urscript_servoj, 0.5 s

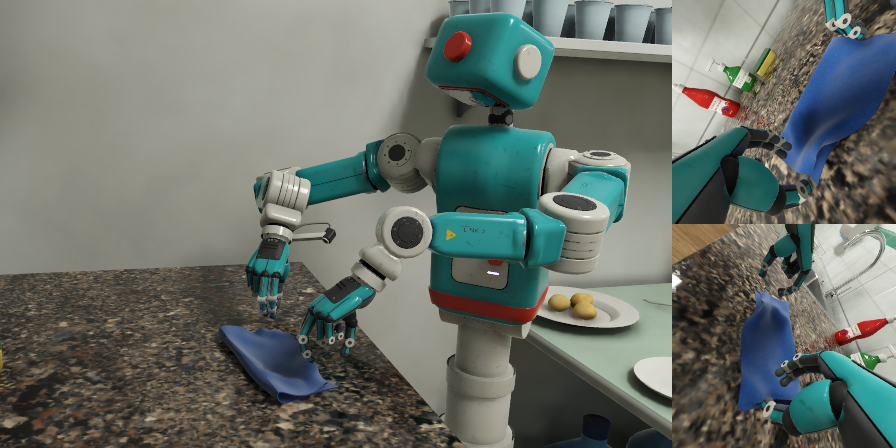R joints 32 70 -27 122 60 -68 26, 344 -213 42, 0 0 -100, 96 27 0, 20, tips 10 19 81, 15 50 82, 4 48 82, -7 27 43, -14 26 38. L joints 86 5 -84 66 68 -56 19, 434 -79 43, 1 1 -100, -72 70 0, 30, tips 10 -13 82, 15 -53 82, 4 -52 83, -6 -26 44, -14 -26 39. Torso joints 372. Camera 1068 246 360, -87 -44 -23, -46 89 5
servoj([0.5654, 1.2162, -0.4651, 2.1330, 1.0534, -1.1847, 0.4507]) # right
rq_move(173) # right
set_thumb([0.010, 0.019, 0.081]) # right
set_index([0.015, 0.050, 0.082]) # right
set_middle([0.004, 0.048, 0.082]) # right
set_ring([-0.007, 0.027, 0.043]) # right
set_little([-0.014, 0.026, 0.038]) # right
servoj([1.4985, 0.0946, -1.4615, 1.1503, 1.1844, -0.9762, 0.3359]) # left
rq_move(135) # left
set_thumb([0.010, -0.013, 0.082]) # left
set_index([0.015, -0.053, 0.082]) # left
set_middle([0.004, -0.052, 0.083]) # left
set_ring([-0.006, -0.026, 0.044]) # left
set_little([-0.014, -0.026, 0.039]) # left
set_torso([0.372])

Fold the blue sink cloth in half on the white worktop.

servoj([0.6248, 1.2187, -0.4460, 2.1398, 1.1054, -1.2468, 0.4448]) # right
rq_move(153) # right
set_thumb([0.010, 0.013, 0.082]) # right
set_index([0.015, 0.048, 0.082]) # right
set_middle([0.004, 0.049, 0.082]) # right
set_ring([-0.007, 0.027, 0.044]) # right
set_little([-0.014, 0.026, 0.039]) # right
servoj([1.5369, 0.0948, -1.4347, 1.1601, 1.2091, -1.0208, 0.3327]) # left
rq_move(152) # left
set_thumb([0.010, -0.014, 0.082]) # left
set_index([0.016, -0.049, 0.082]) # left
set_middle([0.004, -0.050, 0.083]) # left
set_ring([-0.006, -0.027, 0.044]) # left
